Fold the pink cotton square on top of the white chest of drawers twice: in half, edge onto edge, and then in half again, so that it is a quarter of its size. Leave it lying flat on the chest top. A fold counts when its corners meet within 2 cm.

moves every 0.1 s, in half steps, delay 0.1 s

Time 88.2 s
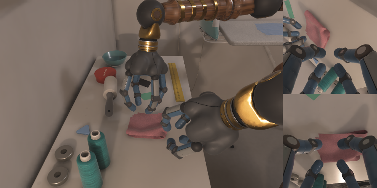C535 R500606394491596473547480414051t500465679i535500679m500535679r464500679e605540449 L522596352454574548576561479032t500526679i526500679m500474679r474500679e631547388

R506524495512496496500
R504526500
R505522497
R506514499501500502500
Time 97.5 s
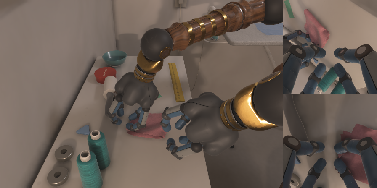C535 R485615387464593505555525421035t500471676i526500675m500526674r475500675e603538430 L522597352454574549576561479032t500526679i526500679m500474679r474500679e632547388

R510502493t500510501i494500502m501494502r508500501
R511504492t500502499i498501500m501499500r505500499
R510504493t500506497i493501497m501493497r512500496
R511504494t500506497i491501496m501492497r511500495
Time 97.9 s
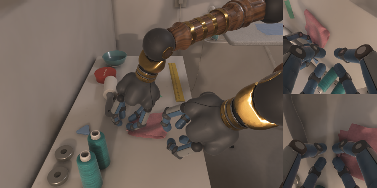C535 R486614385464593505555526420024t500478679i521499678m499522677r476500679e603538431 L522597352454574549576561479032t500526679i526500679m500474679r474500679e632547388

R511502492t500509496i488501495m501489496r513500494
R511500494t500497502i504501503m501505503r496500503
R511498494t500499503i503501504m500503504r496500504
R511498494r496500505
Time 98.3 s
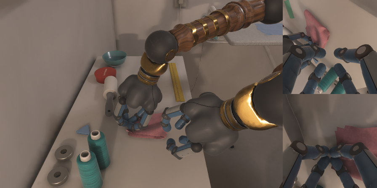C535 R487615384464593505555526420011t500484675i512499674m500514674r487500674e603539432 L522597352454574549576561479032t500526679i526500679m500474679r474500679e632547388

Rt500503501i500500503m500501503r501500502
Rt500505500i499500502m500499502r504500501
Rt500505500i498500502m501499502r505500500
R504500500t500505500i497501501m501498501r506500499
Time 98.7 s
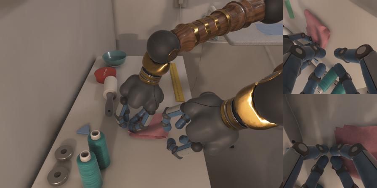C535 R488615383464593505555526421012t500483679i513499678m499515677r483500679e603539433 L522596352454574549576561479032t500526679i526500679m500474679r474500679e632547388

R504496500t500505500i496501501m501497501r506500499
R503490501t500505500i495501500m501496501r506500500
R504484500t500506499i494501499m501495500
R504482500t500507499i492500501m500494500r507500500
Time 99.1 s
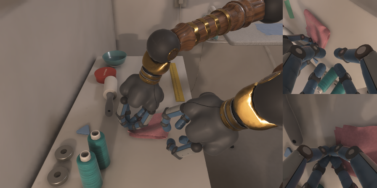C535 R488614383464593505555525421006t500487680i511500680m500513680r488500680e603539433 L521597352454574549576561479032t500526679i526500679m500474679r474500679e632547388

Rt500508498i491500500m500491500r509500500
R504494498t500509499i491500498m500490500r510500499
Rt500510498m500488497
Rt500511494i485500493m500485493r514500494
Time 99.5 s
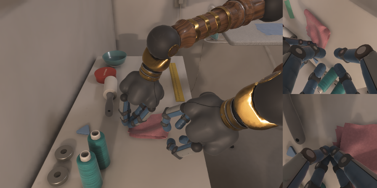C535 R488612383464593505555525420004t500489682i510500684m500512684r489500684e603538434 L522597352454574549576561479032t500526679i526500679m500474679r474500679e632547388

Rt500515491i479499490m500478490r521500490
Rt500518488i474499486m500474486r526499486
Rt500518490
Rr525500487
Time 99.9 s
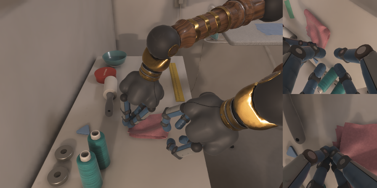C535 R488612383464593505555525420002t500489682i509500683m500511684r491500684e603538434 L522597352454574549576561479032t500526679i526500679m500474679r474500679e632547388

Rt500518490
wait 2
R504490500
R505482502
R505480504
R505482506
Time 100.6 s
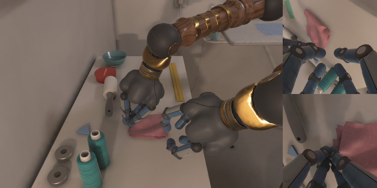C535 R489610383464593505555526421002t500489682i508500683m500511684r491500683e603537435 L522597352454574549576561479032t500526679i526500679m500474679r474500679e632547388

R505486504
hold
Rt500505496i496500497m500494495r505500496
Rt500504497i498501496m500495495r503499495
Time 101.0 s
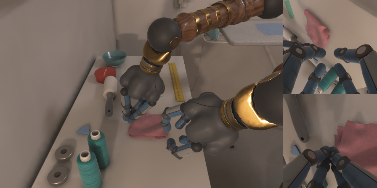C535 R489608384464593505555526421002t500489682i508500683m500511684r491500683e603536436 L522597352454574549576561479032t500526679i526500679m500474679r474500679e632547388

Rm500496495r503499495
Rt500505497i497501495m500493495r505499495
R504498500t500505497i495501495m500492495r507499496
Rt500505496i493500495m500491495r508499495
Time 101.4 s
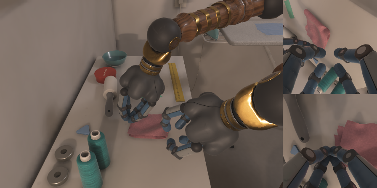C535 R489608384464593505555525421004t500489681i511501682m499513682r489500681e603536436 L522597352454574549576561479032t500526679i526500679m500474679r474500679e632547388

Rt500506496i492500495m500491495r509499495
Rm500490495
R502498504500504500500t500501498i497500497m500495496r504499497
R501498511500508500500t500489500i509500499m500507498r492499498
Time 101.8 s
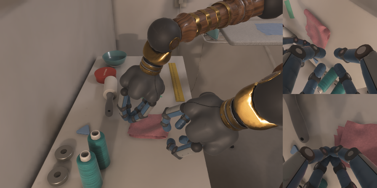C535 R489608384464593505555525420003t500490680i511501680m499512681r489500681e603536436 L522597352454574549576561479032t500526679i526500679m500474679r474500679e632547388

R500498521499512498500t500487498i519500500m500518499r482500499
R498498526501516497500t500483500i522500501m500522501r480500499
R500500525501518497500t500487500i514500500m500514500r485500500
R500504525500518500500r493500500
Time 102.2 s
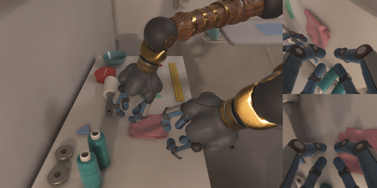C535 R488608389467594509546525415034t500474679i528501680m499528680r473500679e603536435 L522597352454574549576561479032t500526679i526500679m500474679r474500679e632547388

R500512518500512500500t500497500
R504520507
R504520500i500499500
R504516500
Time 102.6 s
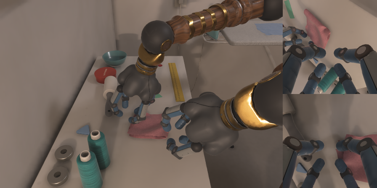C535 R487612393468594511540524412042t500469679i531501679m499531679r470500679e603537434 L522597352454574549576561479032t500526679i526500679m500474679r474500679e632547389

R504510498t500501500i499499500m501499500r501500500
R504506500
Rm501500500
hold
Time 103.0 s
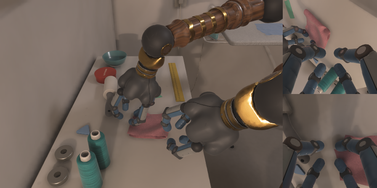C535 R488614393468594511540524412039t500470679i529500679m499528678r470500679e603538433 L522596352454574549576561479032t500526679i526500679m500474679r474500679e632547388

R503504501
Rm501502501
Rt500501500i501501501m501501501r501500500
R505504502t500502499i499501500m501500500r502500499
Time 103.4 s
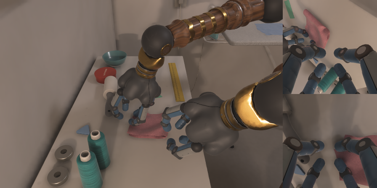C535 R487614392468594511540524412038t500470679i528499678m500528678r471500679e603538433 L522597352454574549576561479032t500526679i526500679m500474679r474500679e632547388

R508504503500502500500t500505498i495501498m500495498r507500497
R509506504t500503500i498501501m500499501r503500500
R509504504t500503501i498500501m500498502r503500501
R511502503t500503501i499500502m501500502r501500502e500498500
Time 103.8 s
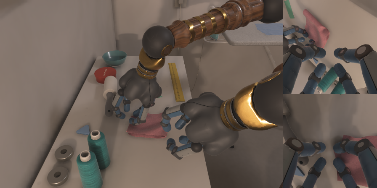C535 R488614393468594511540524411030t500474678i523500677m499524677r475500678e603539434 L522597352454574549576561479032t500526679i526500679m500474679r474500679e632547388

R512504505t500504500i498500501m502498501r504500500
R510504506t500505500i498501501m502498501r505500500
R509504504500502500500t500505500i498501501m502498501r505500500
R508504503t500504500i498501501m502498501r505500500
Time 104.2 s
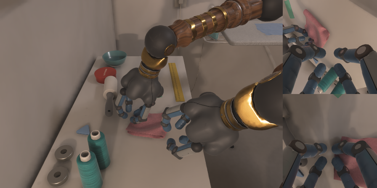C535 R490615394468594511539524411022t500479679i519499678m498520677r478500679e603539437 L522597352454574549576561479032t500526679i526500679m500474679r474500679e632547388

Rt500502499i500501500m502500500r502500499
Rt500505498i495501498m502495498r507500497
Rt500501500i501501501m502500501r501500500
Rt500502499i498501500m501499500r504500499
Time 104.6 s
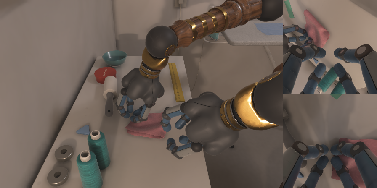C535 R490615394468594511539524411013t500483678i516499677m499516676r483500677e603539438 L522597352454574549576561479032t500526679i526500679m500474679r474500679e632547388

Rt500504497i494501497m501495497r507500496
Rt500497501i505501502m501504502r497500501
R504496498i507501503m501506503
R504488498
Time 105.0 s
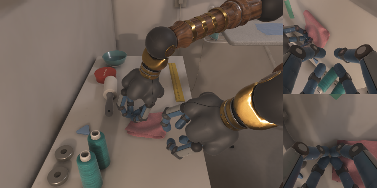C535 R490615394468594511539524411011t500484677i514500676m500514676r486500677e603539438 L522597352454574549576561479032t500526679i526500679m500474679r474500679e632548388

R504482500i507500503m500506503
R504476500i504500502
R503474494500498500500i501500500m500500501
R502474486502494499500i499500500m500499500
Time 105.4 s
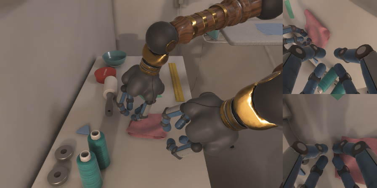C535 R490611394468594511539524411021t500481679i522500680m500521679r481500679e603538439 L522597352454574549576561479032t500526679i526500679m500474679r474500679e632547388

R501478477504492500500i498500499
R502484470504490500500m500499499
R504490469504490498500
R503494476504492498500
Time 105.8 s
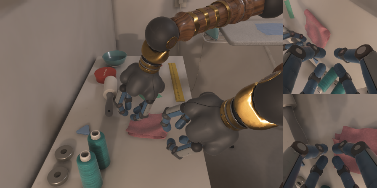C535 R490608389468594512545526415020t500480679i520500679m500520679r481500679e603535435 L522597352454574549576561479032t500526679i526500679m500474679r474500679e632547389

R503496485
hold
hold
R504498507499506503500t500499500i501500500m500501500r498500500
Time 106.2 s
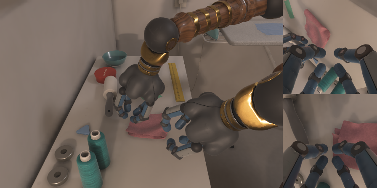C535 R490607386468594512548527416020t500480679i520500679m500520679r481500679e603534431 L522597352454574549576561479032t500526679i526500679m500474679r474500679e632547389

R504498512499514503500t500493500i506500500m500506500r493500500
R507498517501522502500t500488500i512500500m500512500r488500500
R507498521501528502500t500485500i515500500m500516500r484500500
R506498524500530504500i512500500
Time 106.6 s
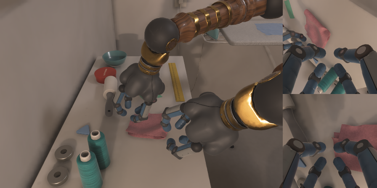C535 R490607389468594516536527411035t500472679i527500679m500527678r473500678e603535432 L522597352454574549576561479032t500526679i526500679m500474679r474500679e632547388

R506498524500530504500
R506500524500530504500
R508500523501528506500
R507506521501526506500e500500482
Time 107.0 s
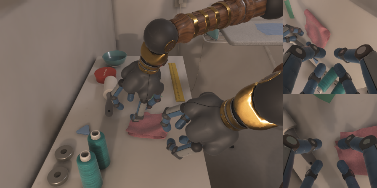C535 R490608395470593523513528405053t500464679i536500679m500537679r464500679e603535431 L522597352454574549576561479032t500526679i526500679m500474679r474500679e632547388

R506510520503524505500e499498471
R504516512502514504500
R504524503
R504520500
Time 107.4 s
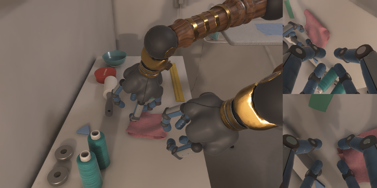C535 R491611399470591528499529404053t500464679i536500679m500537679r463500679e603536431 L522597352454574549576561479032t500526679i526500679m500474679r474500679e632548388

R505512497500500500500
hold
R504504500m501501501
hold
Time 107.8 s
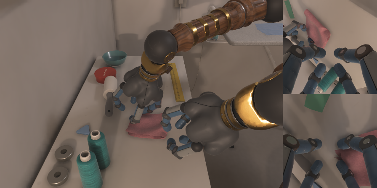C535 R491613398470591528499529404051t500464679i535499678m499535678r463500679e603537430 L522596352454574549576561479032t500526679i526500679m500474679r474500679e632547389

Ri502502501
Rm502503502
Ri503502502
Rt500503500i501502502m502501502r502500501
R502504499500496500500t500502499i499502500m501499500r502500499
R501504497500492500500t500506498i494501498m501494498r507500497
R502506495501490502500t500509497i489501496m501489496r512500495
R502504495501490502500
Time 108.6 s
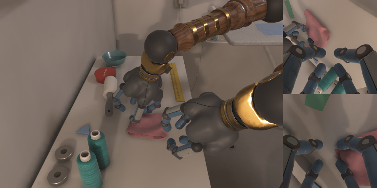C535 R491614398470592527502528404046t500467678i533499678m499532678r466500678e603537430 L522597352454574549576561479032t500526679i526500679m500474679r474500679e632548388

R502500495500488500500t500506498i492501497m501492497r509500497
R502498495500486500500i496501499m500496499r505500499
R502498495500486500500t500496503i507500504m500507504r492500504
R502498495500484500500t500498503i504500505m500505505r496500505
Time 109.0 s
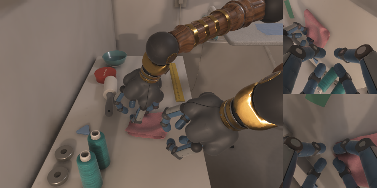C535 R490615396467591524511529405027t500475676i523500674m500522674r477500674e603538433 L522597352454574549576561479032t500526679i526500679m500474679r474500679e632548388

R502500495500482500500t500499503i503500504m500503504
R502502495500480500500t500503501i498500503m500498503r503500502
R502504495500478500500t500505500r505500500
R502506495500476500500t500505500i497501501m500497501r505500500
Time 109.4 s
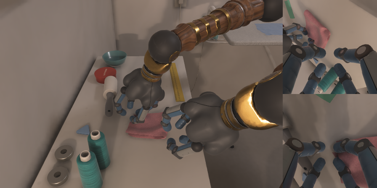C535 R490614395464591520523529407030t500474679i524499678m500523678r473500679e603539436 L522596352454574549576561479032t500526679i526500679m500474679r474500679e632548388

R501506497498484501500t500505500i497501501r506500500
Rt500502499i498501499m501498499r504500498
Rt500505497i494501497m501493497r509500496
Rt500501499i501501500m501501500r502500499
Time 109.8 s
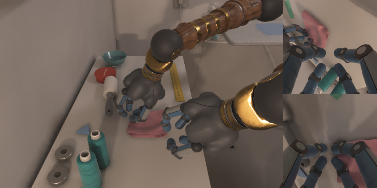C535 R489614395462591515534529410019t500479679i518499678m499518678r479500679e604540440 L522597352454574549576561479032t500526679i526500679m500474679r474500679e632548388

R504500498t500504499i496501499m501497499r505500498
Rt500506498i493501497m500494497r508500496
Rt500508496i490501495m500490495r512500494
Rt500506497
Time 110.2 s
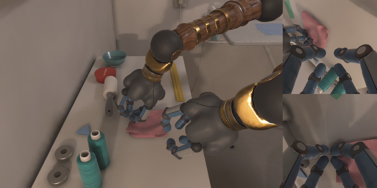C535 R489615394462591515534529410011t500484677i514499676m500514676r485500676e604540440 L522597352454574549576561479032t500526679i526500679m500474679r474500679e632548388

Rt500494504i509501505m501508505r492500505
Rt500494504i511502506m501510506
Ri512502506m501511506
Ri508501504
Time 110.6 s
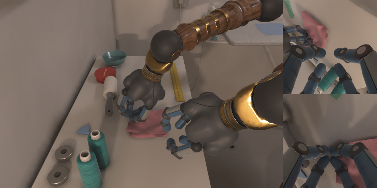C535 R489615394462591515534529410013t500482678i516499677m500515677r484500677e604540441 L522597352454574549576561479032t500526679i526500679m500474679r474500679e632548389

Ri507501503m501508503
Rm501508503
R504502498m501508503
R504498498i506501503m501508503
R502494499
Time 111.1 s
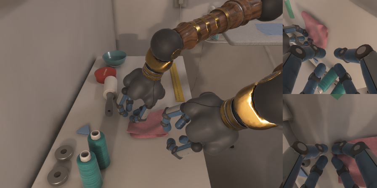C535 R489614394462591515534529410019t500481679i519500679m500519679r481500679e604539440 L522597352454574549576561479032t500526679i526500679m500474679r474500679e632548388

R502490499i505501502
R501484497
R501480497i498500499m500500501
R501476493502498499500i496499498m500496499
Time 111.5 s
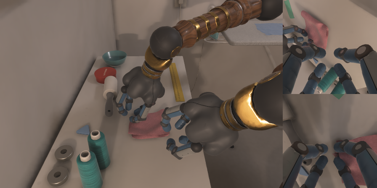C535 R489612394462591515534529410025t500481679i525501681m501525681r481500679e603539440 L521597352454574549576561479032t500526679i526500679m500474679r474500679e632548388

R501474488502496499500i495499498m499494498
R502476478506488499500
R505482470508482498500
R507488471508482498500m500499499
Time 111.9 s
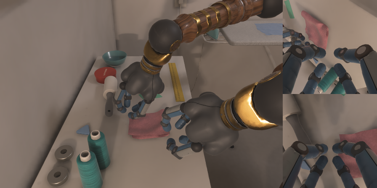C535 R488607392462591515538530413021t500481679i521500679m500521680r481500679e603536438 L522597352454574549576561479032t500526679i526500679m500474679r474500679e632548389

R507494478508484498500e499490471
hold
R503496496
hold
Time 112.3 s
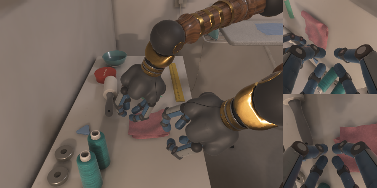C535 R489606387462591516548534419019t500481679i520500679m500520679r481500679e602534435 L522597352454574549576561479032t500526679i526500679m500474679r474500679e632548389

hold
R504498498497494499500t500497500i502500500m500502500r497500500
R501496497496488500500t500492500i508500500m500508500r492500500
R499496498492484502500t500487500i513500500m500513500r487500500
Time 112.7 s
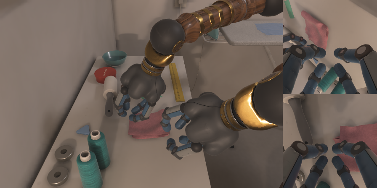C535 R489606387462592513551533420022t500479679i521500679m500521679r479500679e602534435 L522597352454574549576561479032t500526679i526500679m500474679r474500679e632548389

R497498499490482503500t500483500i517500500m500517500r483500500
R496498497490480503500t500485500i515500500m500516500r484500500
R498498496492478502500
R498498496490478503500t500496500
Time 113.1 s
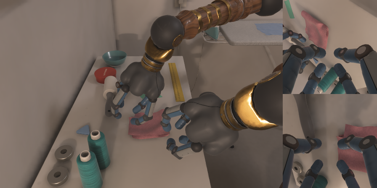C535 R487606386459591502561529426057t500461679i537500679m500538678r462500679e603536442 L522597352454574549576561479032t500526679i526500679m500474679r474500679e632548388

R496498497489480506500
R498498496489480506500i501500500
R498498496491480505500
R498498496489480506500
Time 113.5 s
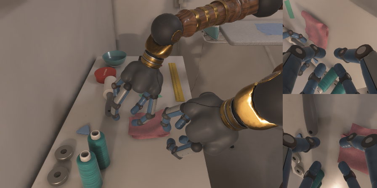C535 R486606385457590489572526435063t500459679i541500679m500541679r459500679e604539449 L522597352454574549576561479032t500526679i526500679m500474679r474500679e632548388

R498500496489482506500
R499508498491488505500
R500516500493494504500
R503522501
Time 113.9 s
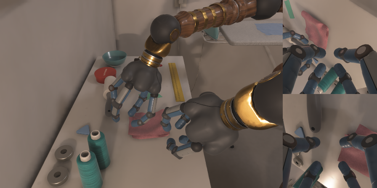C535 R485607384456587478578524442063t500459679i541500679m500541679r459500679e606542453 L522597352454574549576561479032t500526679i526500679m500474679r474500679e632548388

R502520499
R504514498500500500500
R504508498
R504504498
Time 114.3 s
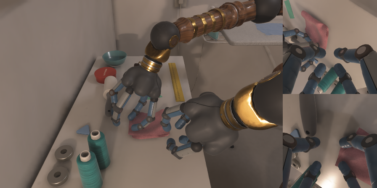C535 R485611384456587477578524442063t500459679i540499678m500541679r459500679e607545454 L522597352454574549576561479032t500526679i526500679m500474679r474500679e632548389

Ri502501501e498496488
Ri503501501
hold
Rt500498499i507501501m500502500r498500500
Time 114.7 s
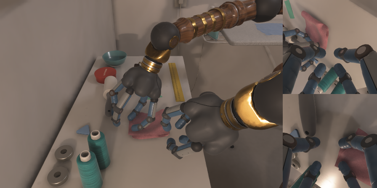C535 R485612384456587477578524442063t500459679i539499678m500541679r459500679e607545453 L522597352454574549576561479032t500526679i526500679m500474679r474500679e632547388

R503500496t500498500i508502502
R502500495t500498500i509502502m500502500
R501500493503500501500t500497500i511502502m500503500r497500500
R501500493t500497500i512502502m500503500
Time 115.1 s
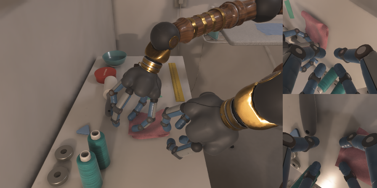C535 R485612383456587477578525443067t500457679i541499678m500543679r457500679e606544453 L522597352454574549576561479032t500526679i526500679m500474679r474500679e632547388

R501500493t500496500i513502502m500504500r496500500
R500500496i513503502
R502500495501500502500t500496500i515503502m500504500r496500500
R502500495503500501500i514503502
